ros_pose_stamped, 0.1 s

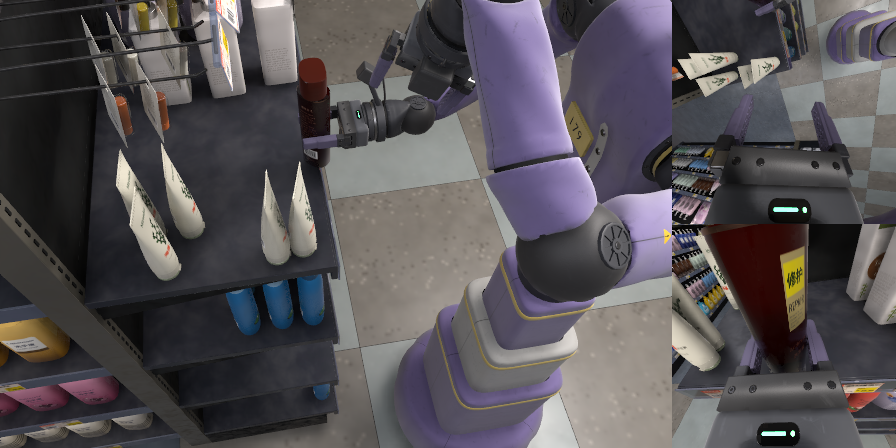R 412 -209 1146, 100 1 -1, 1 -100 -1, 45. L 315 -18 1413, 19 -28 -94, -88 39 -29, 68. Camera 467 403 1863, -8 -51 -85, -99 17 0
right_pose: {position: {x: 0.4120, y: -0.2094, z: 1.1459}, orientation: {x: -0.709, y: -0.001, z: -0.705, w: 0.005}}
right_gripper: {position: 0.0446}
left_pose: {position: {x: 0.3153, y: -0.0183, z: 1.4128}, orientation: {x: -0.527, y: 0.833, z: -0.170, w: 0.004}}
left_gripper: {position: 0.0680}

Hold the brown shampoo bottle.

right_pose: {position: {x: 0.3753, y: -0.2104, z: 1.1482}, orientation: {x: -0.707, y: -0.001, z: -0.707, w: 0.003}}
right_gripper: {position: 0.0261}
left_pose: {position: {x: 0.3148, y: -0.0183, z: 1.4129}, orientation: {x: -0.527, y: 0.833, z: -0.170, w: 0.004}}
